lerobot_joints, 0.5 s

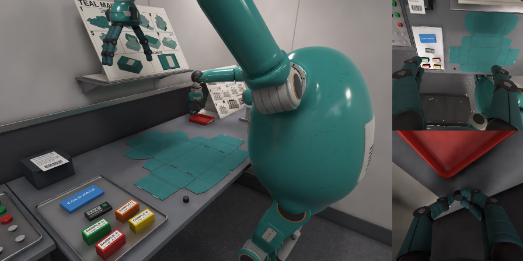R joints 78 35 -65 49 -116 77 153, 656 -246 21, 23 -16 -96, 54 84 -1, 10, tips 0 -14 146, 12 13 147, -12 12 148. L joints -14 145 28 79 -39 95 -78, 395 378 397, 1 0 -100, 0 -100 0, 126, tips 0 75 145, 12 -74 147, -12 -74 147. Torso joints 487. Base. Camera -205 815 461, 58 -72 -38, -78 -62 0
{"right_j1.pos": 78.0, "right_j2.pos": 35.0, "right_j3.pos": -64.5, "right_j4.pos": 49.2, "right_j5.pos": -115.8, "right_j6.pos": 77.4, "right_j7.pos": 153.2, "right_grip.pos": 8, "right_thumb_x.pos": 0.0, "right_thumb_y.pos": -14.2, "right_thumb_z.pos": 146.0, "right_index_x.pos": 11.5, "right_index_y.pos": 13.5, "right_index_z.pos": 146.6, "right_middle_x.pos": -11.5, "right_middle_y.pos": 12.2, "right_middle_z.pos": 147.7, "left_j1.pos": -13.9, "left_j2.pos": 145.3, "left_j3.pos": 27.6, "left_j4.pos": 79.3, "left_j5.pos": -38.9, "left_j6.pos": 94.6, "left_j7.pos": -78.3, "left_grip.pos": 100, "left_thumb_x.pos": 0.0, "left_thumb_y.pos": 75.1, "left_thumb_z.pos": 145.4, "left_index_x.pos": 11.5, "left_index_y.pos": -74.1, "left_index_z.pos": 146.5, "left_middle_x.pos": -11.5, "left_middle_y.pos": -74.1, "left_middle_z.pos": 146.5, "t1.pos": 487.2, "forward.pos": 0.0, "left.pos": 0.0, "turn_left.pos": 0.0}

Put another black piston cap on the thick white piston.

{"right_j1.pos": 78.6, "right_j2.pos": 35.9, "right_j3.pos": -64.4, "right_j4.pos": 50.9, "right_j5.pos": -115.6, "right_j6.pos": 78.8, "right_j7.pos": 153.9, "right_grip.pos": 0, "right_thumb_x.pos": 0.0, "right_thumb_y.pos": 4.3, "right_thumb_z.pos": 136.4, "right_index_x.pos": 11.5, "right_index_y.pos": -0.5, "right_index_z.pos": 140.9, "right_middle_x.pos": -11.5, "right_middle_y.pos": -2.8, "right_middle_z.pos": 140.7, "left_j1.pos": -13.7, "left_j2.pos": 145.2, "left_j3.pos": 27.6, "left_j4.pos": 79.3, "left_j5.pos": -38.9, "left_j6.pos": 94.7, "left_j7.pos": -78.2, "left_grip.pos": 100, "left_thumb_x.pos": 0.0, "left_thumb_y.pos": 75.2, "left_thumb_z.pos": 145.4, "left_index_x.pos": 11.5, "left_index_y.pos": -74.1, "left_index_z.pos": 146.5, "left_middle_x.pos": -11.5, "left_middle_y.pos": -74.1, "left_middle_z.pos": 146.5, "t1.pos": 487.0, "forward.pos": 0.0, "left.pos": 0.0, "turn_left.pos": 0.0}
